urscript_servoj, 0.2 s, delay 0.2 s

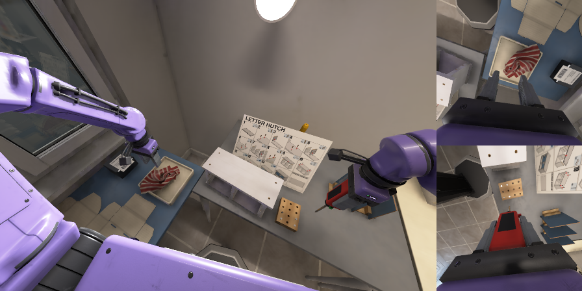R joints 120 85 76 134 60 124 -66, 355 -299 330, 0 0 -100, 96 -30 0, 46. L joints 165 15 -14 126 -6 -43 2, 391 347 257, 0 0 -100, 9 100 0, 43. Torso joints 840. Base. Head 12 50. Camera 125 17 752, 63 13 -77, 21 -98 0
servoj([2.0941, 1.4805, 1.3252, 2.3380, 1.0442, 2.1602, -1.1530]) # right
rq_move(130) # right
servoj([2.8800, 0.2533, -0.2380, 2.2063, -0.1008, -0.7427, 0.0429]) # left
rq_move(139) # left
set_torso([0.840])
set_base([0.000, 0.000, 0.0000])
set_head([0.2113, 0.8744])

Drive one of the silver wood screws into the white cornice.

servoj([2.0976, 1.4836, 1.3271, 2.3382, 1.0431, 2.1661, -1.1586]) # right
rq_move(157) # right
servoj([2.8763, 0.2499, -0.2323, 2.2051, -0.0988, -0.7418, 0.0466]) # left
set_base([-0.003, 0.000, 0.0448])
set_head([0.2096, 0.8737])
